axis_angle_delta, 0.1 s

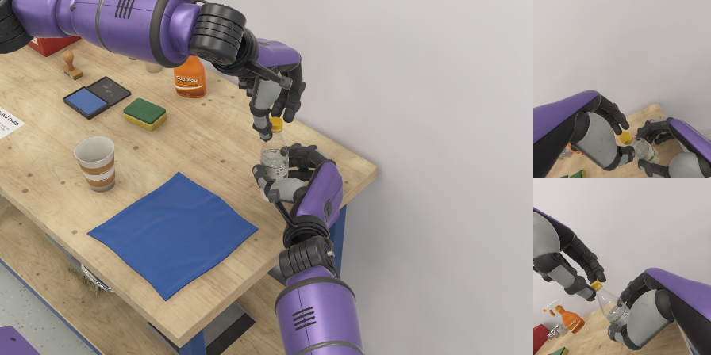R 862 -131 998, 18 94 -29, 98 -17 4, 51, tips 29 43 218, 36 121 219, 7 120 220, -21 116 212, -48 117 191. L 865 -125 1120, 0 0 -100, -97 -24 0, 45, tips 26 -46 218, 42 -118 219, 11 -118 219, -18 -70 116, -37 -68 104. Camera -6 -927 2129, 51 49 -71, 68 -73 -1

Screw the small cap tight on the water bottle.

right position: 0.0 0.0 -0.1; rotation: -0.24 0.97 0.04 0.3; gripper: 3.6; thumb: 0.1 4.4 -1.4; index: -0.1 -2.4 -0.6; middle: 0.1 -1.6 -0.5; ring: 0.0 -0.4 -0.1; little: 0.0 0.1 0.0
left position: 0.0 0.0 0.0; gripper: 4.5; thumb: 0.0 0.0 0.0; index: 0.0 0.0 0.0; middle: 0.0 0.0 0.0; ring: 0.0 0.0 0.0; little: 0.0 0.0 -0.1
